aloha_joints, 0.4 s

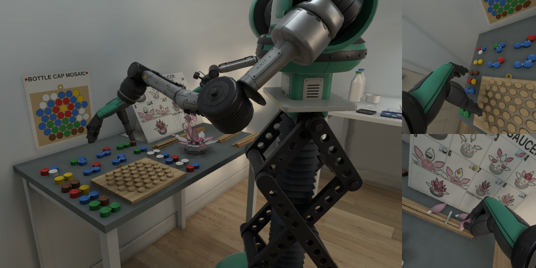R joints -48 53 31 105 48 -44 45, 315 -528 102, 3 23 -97, 77 -63 -13, 0, tips 15 38 124, 17 50 125, 6 43 68, -10 40 60, -21 40 55. L joints 45 15 -56 85 14 -76 53, 550 14 166, 0 0 -100, -100 0 0, 96, tips 15 12 123, 21 -106 124, 4 -106 125, -13 -107 122, -28 -104 102. Torso joints 357. Base. Camera 279 882 476, 0 -95 -32, -100 0 1
[0.778, 0.264, -0.978, 1.484, 0.242, -1.329, 0.924, 1.00, 0.015, 0.012, 0.123, 0.021, -0.106, 0.124, 0.004, -0.106, 0.125, -0.013, -0.107, 0.122, -0.028, -0.104, 0.102, -0.833, 0.927, 0.537, 1.831, 0.840, -0.772, 0.787, 0.00, 0.015, 0.038, 0.124, 0.017, 0.050, 0.125, 0.006, 0.043, 0.068, -0.010, 0.040, 0.060, -0.021, 0.040, 0.055, 0.357, 0.000, 0.000, 0.000]

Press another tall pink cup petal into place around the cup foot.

[0.779, 0.264, -0.977, 1.486, 0.242, -1.332, 0.924, 1.00, 0.015, 0.012, 0.123, 0.021, -0.106, 0.124, 0.004, -0.106, 0.125, -0.013, -0.107, 0.122, -0.028, -0.104, 0.102, -0.764, 0.795, 0.501, 2.136, 0.487, -1.153, 1.284, 0.00, 0.017, 0.049, 0.120, 0.019, 0.040, 0.122, 0.006, 0.043, 0.064, -0.010, 0.041, 0.058, -0.021, 0.041, 0.052, 0.356, 0.000, 0.000, 0.000]
